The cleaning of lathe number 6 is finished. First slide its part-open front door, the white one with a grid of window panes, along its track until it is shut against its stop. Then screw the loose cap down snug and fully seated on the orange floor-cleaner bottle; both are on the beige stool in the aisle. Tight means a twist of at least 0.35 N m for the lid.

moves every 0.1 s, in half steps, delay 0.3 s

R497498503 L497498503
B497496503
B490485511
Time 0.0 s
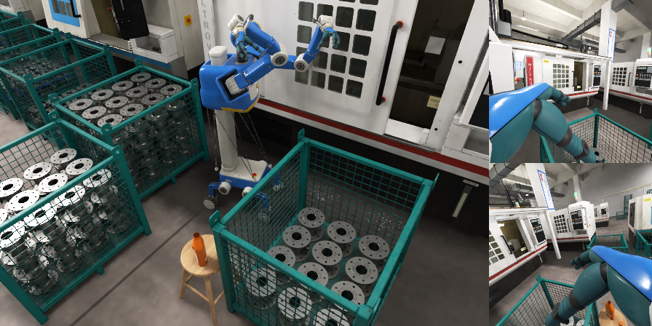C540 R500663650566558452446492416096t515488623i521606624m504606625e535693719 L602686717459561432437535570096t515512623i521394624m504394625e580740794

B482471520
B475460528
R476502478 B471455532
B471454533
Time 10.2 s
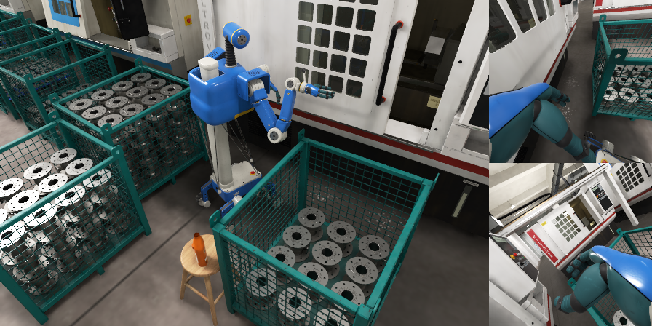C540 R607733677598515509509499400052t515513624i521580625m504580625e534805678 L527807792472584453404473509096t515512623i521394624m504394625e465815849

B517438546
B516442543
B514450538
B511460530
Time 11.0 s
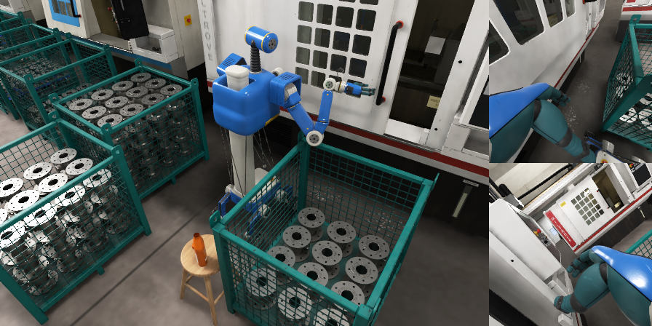C540 R663735684594516531531500405052t515513624i521580625m504580625e588805671 L558808779483584449405472487096t515512623i521394624m504394625e482815822

hold
hold
hold
hold
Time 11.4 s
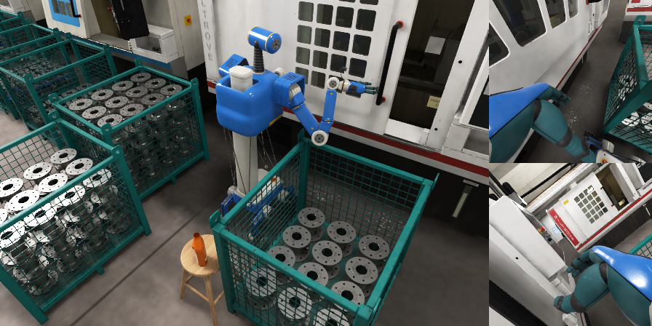C540 R665734687593515533533500406052t515513624i521580625m504580625e593804671 L559808778484584448405473485096t515512623i521394624m504394625e483815820

hold
hold
hold
hold
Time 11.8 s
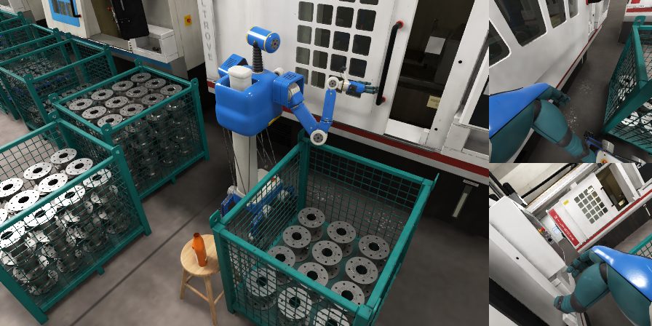C540 R666734687593516533533500406052t515513624i521580625m504580625e593805671 L559808778484584448405473485096t515512623i521394624m504394625e484815820

R504504513
R516510529
R529520549500498500500
R538526563e508508525
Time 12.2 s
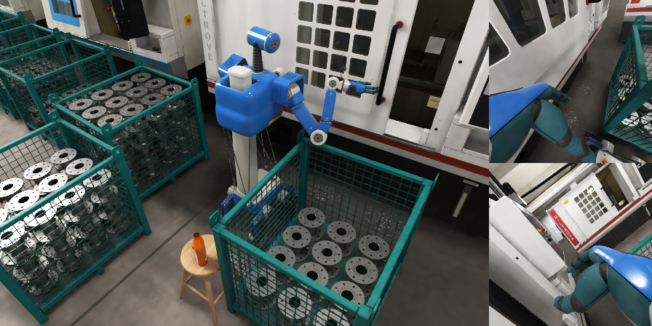C540 R666734687593516533533500406052t515513624i521580625m504580625e592805671 L559808778484584448405473485096t515512623i521394624m504394625e484815820

R542530570e509508527
R547528567502498499500e513506527
R558522555e518500530
R569516543500498500500e524494528
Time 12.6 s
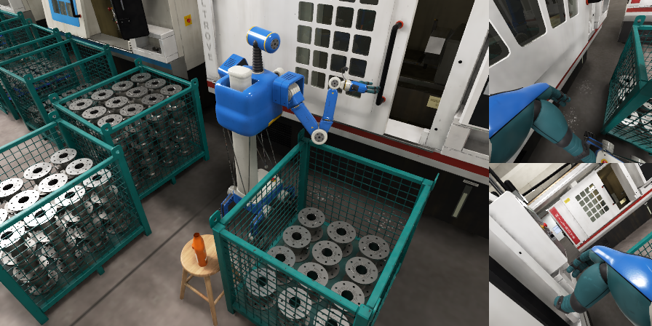C540 R671738695593516533534500406052t515513624i521580625m504580625e594806675 L559808778484584448405473485096t515512623i521394624m504394625e484815820

R567510531e525490523
R556508524e523492518
R539504517
R524500509
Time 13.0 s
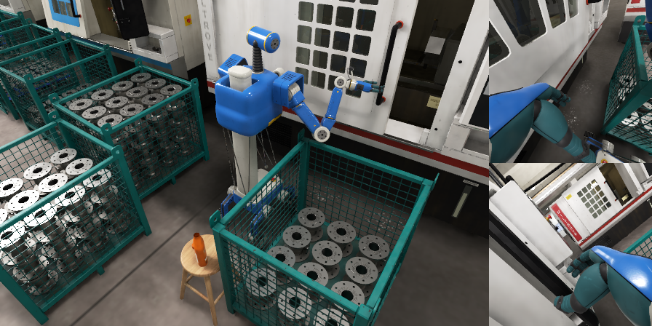C540 R683744706593515534535500406052t515513624i521580625m504580625e597806681 L559808778484584448405473485096t515512623i521394624m504394625e484815820

R509496503
hold
hold
hold
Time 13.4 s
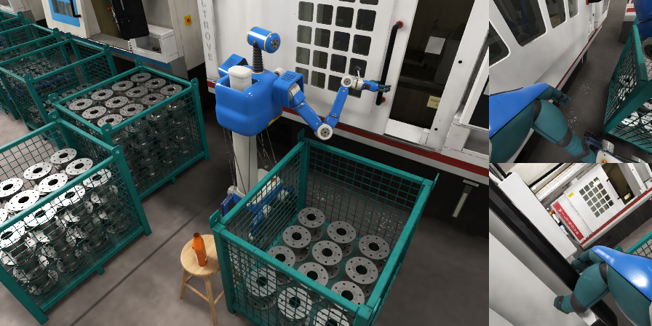C540 R693745710593516534535500406052t515513624i521580625m504580625e601804684 L559808778484584448405473485096t515512623i521394624m504394625e484815820

R510500505t500512500i500488500m500489500
R521502508
R529500499t500511500i500488500m500489500
R529498486t500510500i500489500m500489500
R538496469t500509500i500496500m500496500e508486487
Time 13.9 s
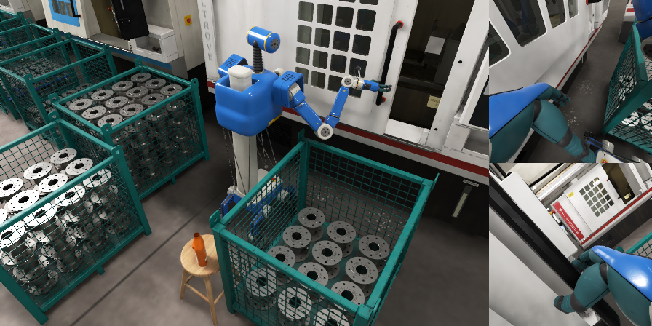C540 R694745710593516534535500406048t515515624i521578625m504578625e602804684 L559808778484584448405473485096t515512623i521394624m504394625e484815820

R553496455t500499500i500495500m500496500e511482482
R579498432t502503499m500500499e518472479
R603500416t504514497i500492498m500497499e527464481
R616504405t505521496i499491497m500496499e534456481
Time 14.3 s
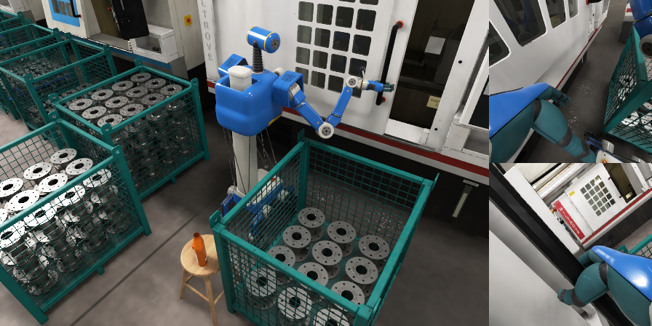C540 R700746710592515535535500407023t514526624i521563625m504564625e603803685 L559808779484584448405473485096t515512623i521394624m504394625e484815820

R622506403t504514498i500496498m500498500e539448483
R618506404t503507500i500502500m500501500e539442485
R611504409t502503500i500503501m500501500e540438487
R604502413t502505500e541434491
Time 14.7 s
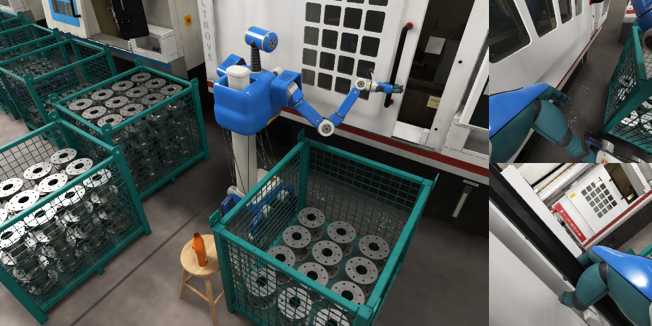C540 R713745699593513533534498406017t512527623i521557624m504562624e606798681 L558807780485584447405473485096t515512623i521394624m504394625e484815820

R599502417t502507499i500499500m500499500e542430494
R589502426t502508499i500498499e539430498
R577502435t502509498i500497499
R562500446t501508498m500499499
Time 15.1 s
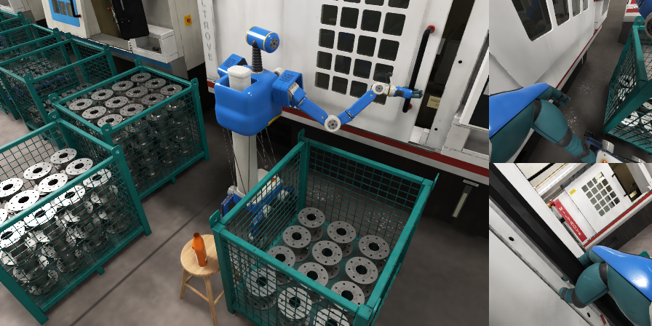C540 R734745683593515534534499406015t515530623i521558624m504562624e614788679 L559808779484584448405473485096t515512623i521394624m504394625e484815820

R551500456t501508498i500498499
R537500465t501507498i500498499m500499499
R529500472t501508498i500498499m500499500
R522500476t501509498i500496499m500497500
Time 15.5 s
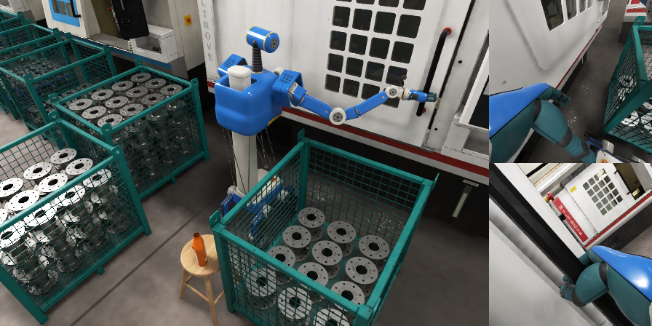C540 R748745672593515534534499406009t515534622i521555623m504561624e620776680 L559808779484584448405473485096t515512623i521394624m504394625e484815820

R518500477t501509498i500496499m500497500
R515500480t501510497i500496499m500497499
R513500481
R511500484t501506499i500499500m500499500
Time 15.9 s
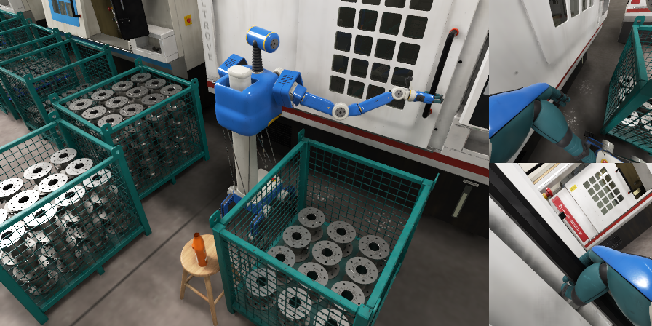C540 R753745668593515534534499406003t516538621i521553622m504560623e624769682 L559808779484584448405473485096t515512623i521394624m504394625e484815820

R511500484t501503500i500501501m500501501
R511500484t501501500i500502501m500502501
R511500484t500492504i500510503m500504502
R511500484t500492504
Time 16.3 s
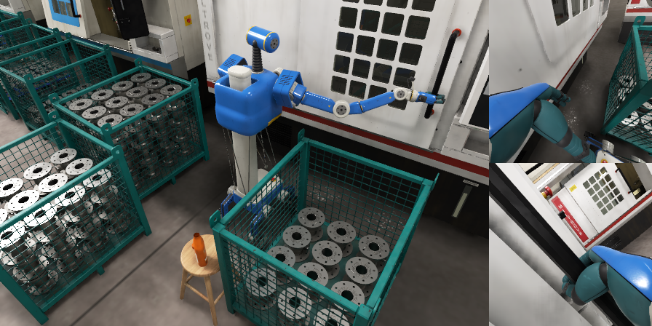C540 R756745667593515533534499406000t515540620i521551622m504557622e625766683 L559808779484584448405473485096t515512623i521394624m504394625e484815820

R510500484t501493504
R510500486
R510500486t502503501
Rt502508500
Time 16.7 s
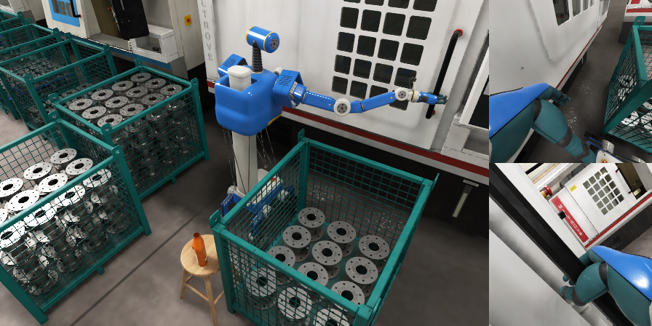C540 R757745665593515533534499406015t514530624i521559625m504560625e626764684 L559808779484584448405473485096t515512623i521394624m504394625e484815820

Rt502511499
Rt503513498
Rt503514498
Rt503514498
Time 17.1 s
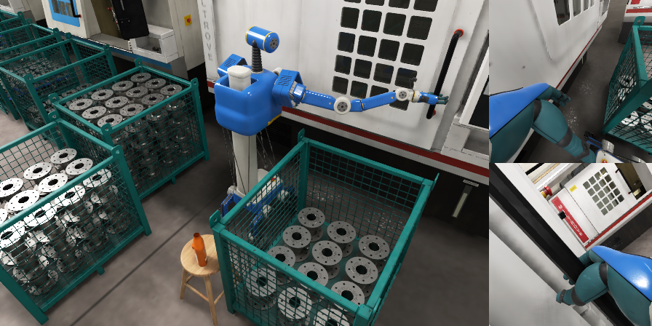C540 R757745665593515533533499406024t514522626i521561625m504561625e626762684 L558808779484584448405473485096t515512623i521394624m504394625e484815820

R506502487t503499498i500512500m500513500
R503502489t503486499i500522501m500518501
R499502490t503482499i500520500
R491500490t502483499m500512500
R476496491t501489499 L499498498
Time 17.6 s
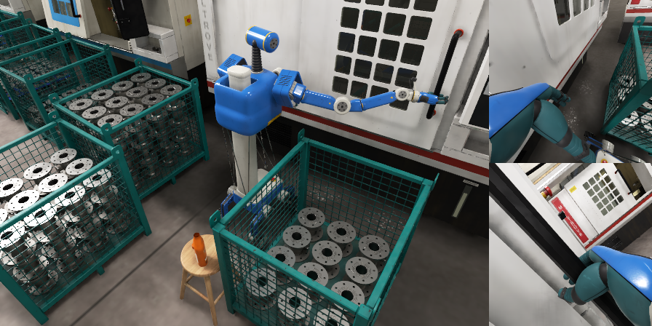C540 R757745665594514532533499406019t514529625i521563625m504563625e626763684 L558808779484584448405473485096t515512623i521394624m504394625e484815820

R458490488t500493499
R434484484t498499500e458552444
R410480475t498503501
R395488482495494497500t498504501
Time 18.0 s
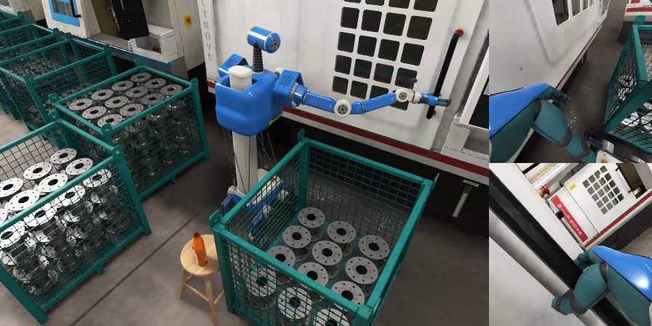C540 R756746663593515534534500406058t518509624i521583625m504581625e625765681 L560808778484584448405472485096t515512623i521394624m504394625e484815820

R391504502486488496500
R398520529479482492500e418572443
R407530550474478492500e415562448
R410534559472476490500e415552452
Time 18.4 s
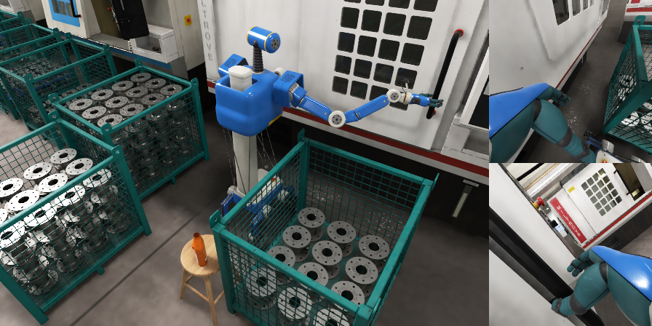C540 R741744659592515535535499407059t516509624i521583625m504583625e614777670 L559808778484584448405473485096t515512623i521394624m504394625e484815820

R411534563470474491500
R412534565470474491500
R414532566470474491500
R420528564472474490500e429512462
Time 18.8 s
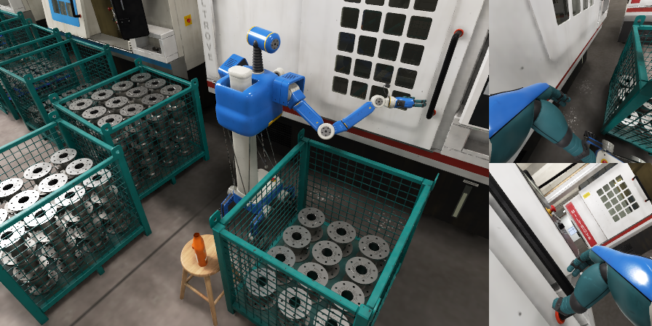C540 R723750668588518544547482413058t515510624i521583625m504583625e598790659 L559808778484584448405472485096t515512623i521394624m504394625e484815820

R429524559476476491500e438502464
R440520547481482494500
R455514536484486495500
R472508524489490497500
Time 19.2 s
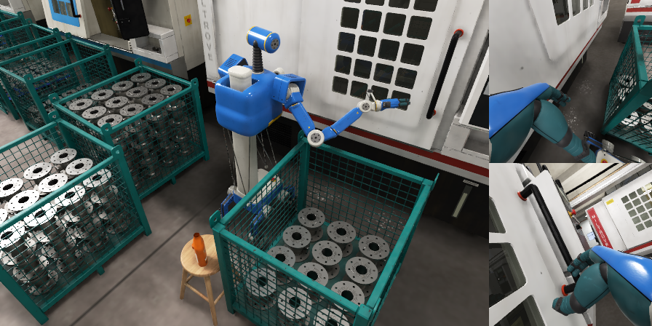C540 R706757680581523554558463428058t515510624i521583625m504583625e583796652 L559808778484584448405473485096t515512623i521394624m504394625e484815820

R487502511
hold
hold
hold
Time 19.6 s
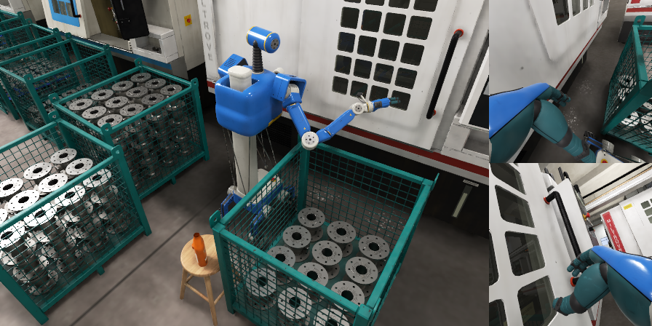C540 R697760688577527559563453439058t515510624i521583625m504583625e575796648 L559808778484584448405473485096t515512623i521394624m504394625e484815820

B499501498
B494504491
B487509481
B480514470
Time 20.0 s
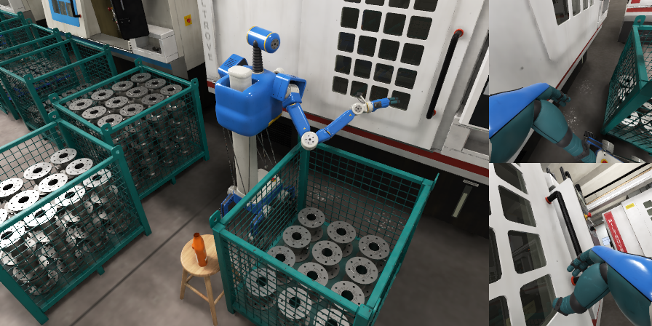C540 R697761689576527559564453439058t515510624i521583625m504583625e574796648 L559808778484584448405473485096t515512623i521394624m504394625e484815820

B474519460
B468524450
B463529442
B458533434
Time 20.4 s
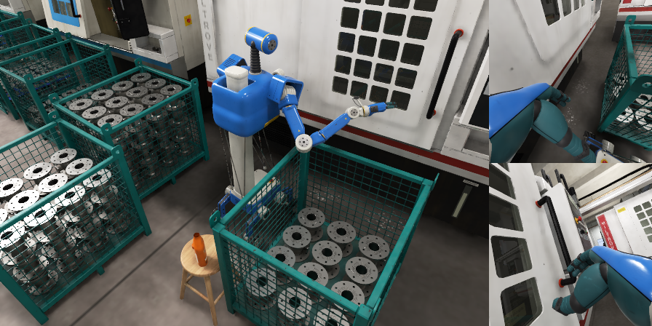C540 R687761674580527554560453435058t515510624i521583625m504583625e565796643 L556808772480584449404472491096t515512623i521394624m504394625e483815819

B455536428
R492492502 B452538423
B449541419
B448542416
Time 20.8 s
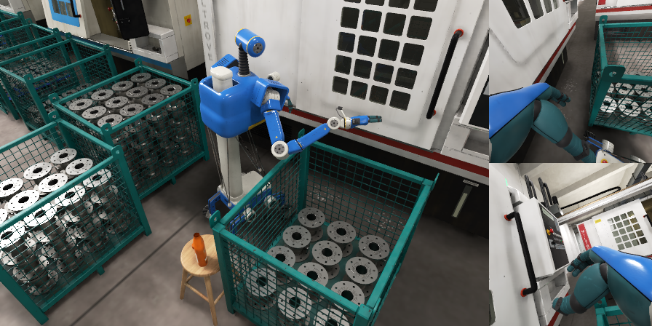C540 R654761639588527540548453426058t515510624i521583625m504583625e531796629 L542808758472584453404472508096t515512623i521394624m504394625e478815817

B447543414
B447542416
B448542417
B450540420
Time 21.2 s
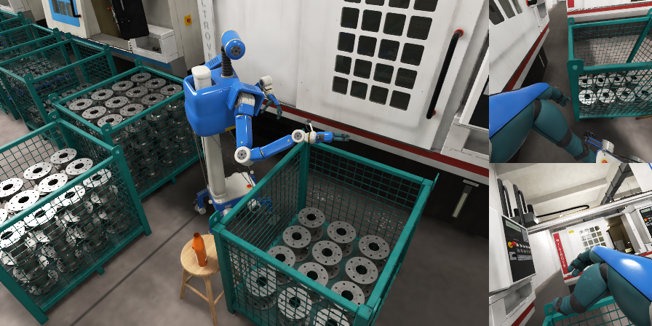C540 R602761601595527518529453417058t515510624i521583625m504583625e481796621 L520808743462584461409472530096t515512623i521394624m504394625e473815816

B454537425
B457534431
B461530438
B466526446
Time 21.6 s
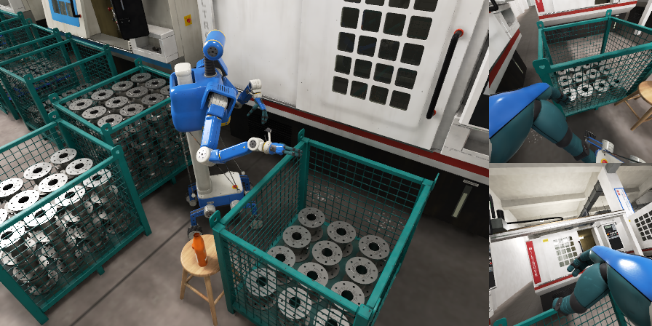C540 R541760576596527496509453412058t515510624i521583625m504583625e428796624 L495808734454584471418473551096t515512623i521394624m504394625e466815815

B471522455
B478517465
B484511475
B491506486
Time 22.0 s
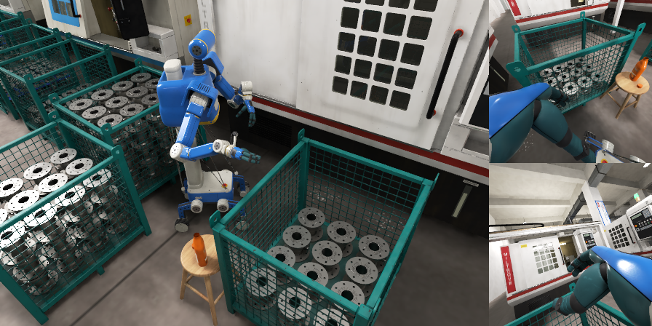C540 R495760568594527479494453412058t515510624i521583625m504583625e389796634 L477807731450584479428473564096t515512623i521394624m504394625e462815815

B497501494
B500497492
B501492484
B501488474
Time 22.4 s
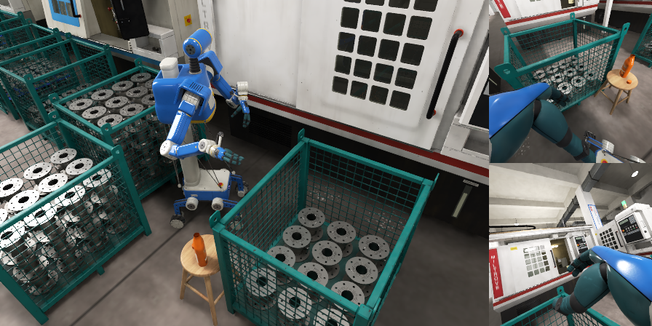C540 R477760567593527473488453413058t515510624i521583625m504583625e373795641 L470807730449584482432473568096t515512623i521394624m504394625e460815816

B502483465
B502480456
B502476448
B501472440
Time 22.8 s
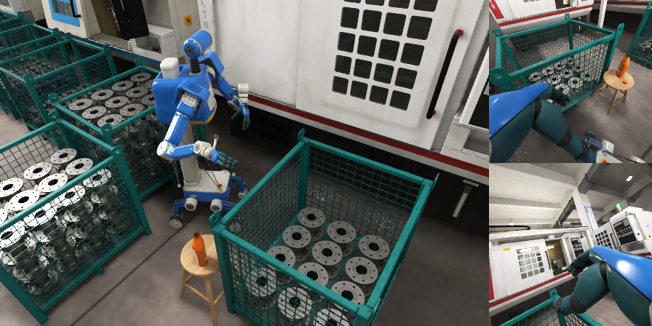C540 R468760559591527468483453414058t515510624i521583625m504583625e368796639 L469808723447584485436473572096t515512623i521394624m504394625e462815810

B502469433
B502467427
B502464422
B501462418
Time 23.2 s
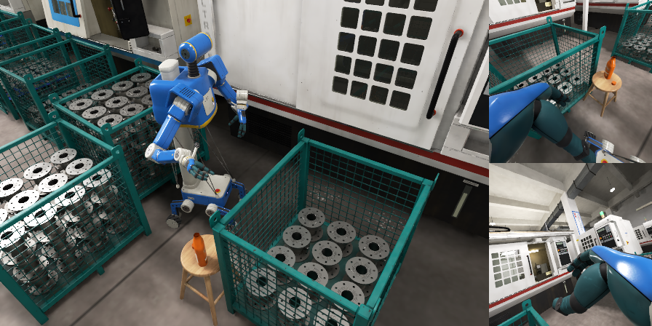C540 R436760540585527454470453417058t515510624i521583625m504583625e352796635 L463808701446584494448473581096t515512623i521394624m504394625e469815790

B501461416
B501460414
B501460414
B501461414
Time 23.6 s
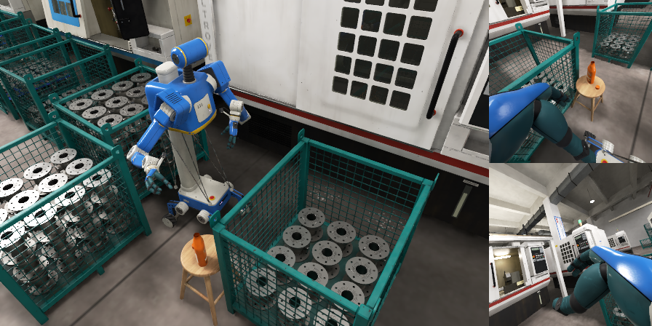C540 R386760521572527437452453426058t515510624i521583625m504583625e326795633 L448808672446584506468472590096t515512623i521394624m504394625e474815759

B501462417
B502463419
B502465424
B501467429
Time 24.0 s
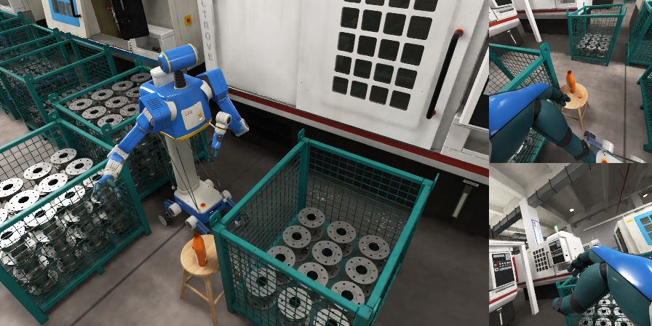C540 R327761513555527421436453440058t515510624i521583625m504583625e297795637 L424808645449584519491472596096t515512623i521394624m504394625e472815723

B501470435
B501473441
B502477449
B502480457
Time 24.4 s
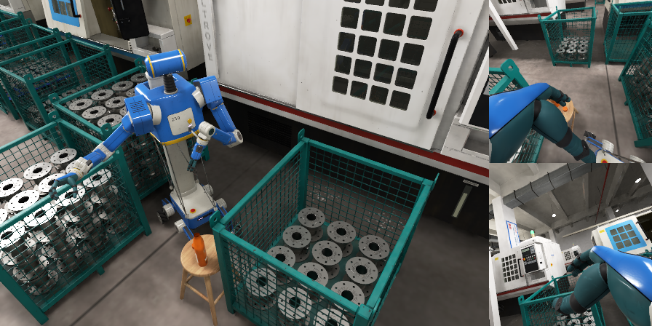C540 R276761519537527411424453455058t515510624i521583625m504583625e272795647 L399808627454584530511472595096t515512623i521394624m504394625e462815692

B501485466
B501489476
B501493486
hold
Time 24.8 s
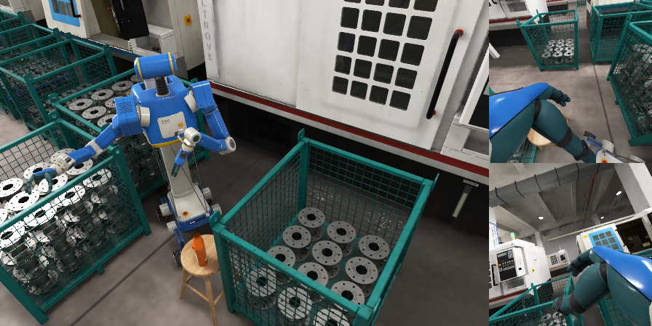C540 R244761529524527407419453466058t515510624i521583625m504583625e257796657 L381808618459584536525472593096t515512623i521394624m504394625e451815673

hold
hold
hold
hold
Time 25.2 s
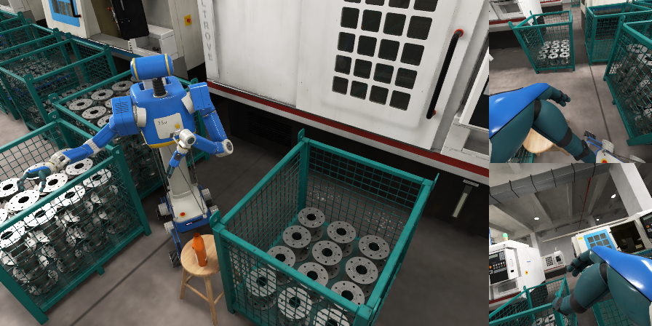C540 R236761532520527406417453469058t515510624i521583625m504583625e252796660 L376808617460584537528472592096t515512623i521394624m504394625e447815667

hold
hold
Rt500497501i501504501m500502500
Rt500490501i502512501m501509501
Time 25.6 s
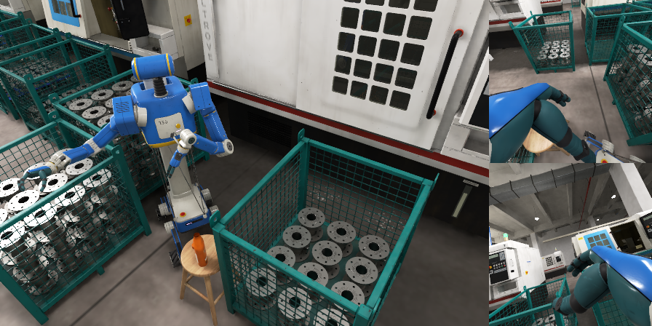C540 R236760532520527406418453469058t515510624i521583625m504583625e252796660 L377808617460584537528473592096t515512623i521394624m504394625e447815667

Rt500482500i502516501m501517501
Rt500482498i502515499m502520500
Rt500487498i501509498m502515499
Ri501506498m501508499
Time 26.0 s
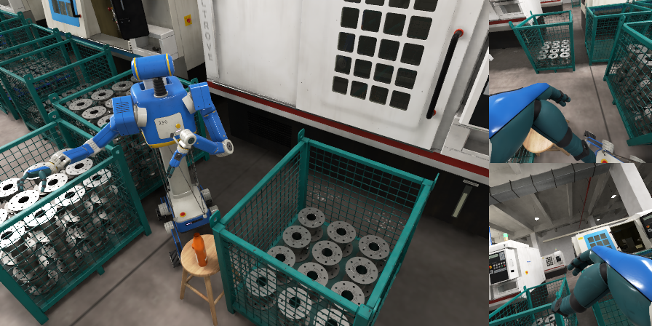C540 R236760532520527406418453469071t515504625i522591626m505588626e252796660 L377808617460584537528473592096t515512623i521394624m504394625e447815667

hold
hold
R522502503502494506500t500510502i500493500m500492500 L504494501499494498500e506494494
R549508503506488511500t500515502i500488501m500488500 L508488499499488496500e515488489
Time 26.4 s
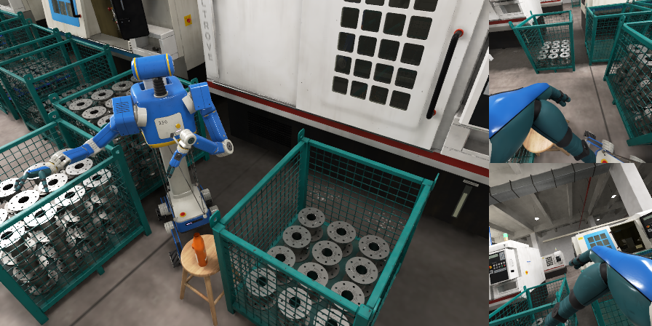C540 R236760532520527406417453469096t515488623i524602625m506606625e252796660 L377808617460584537528473592096t515512623i521394624m504394625e447815667

R580516501511482520500i500488500m500488500 L511482496500480494500e527480479
R601520500512478523500t500503500i500497500m500495500 L513480496500474494500e531472473
R613524499515474527500t500502500i500498500m500495500 L515478493499472492500e536466467
R616526500515472527500t500504500i500498500m500497500 L515478493499472492500e533464466
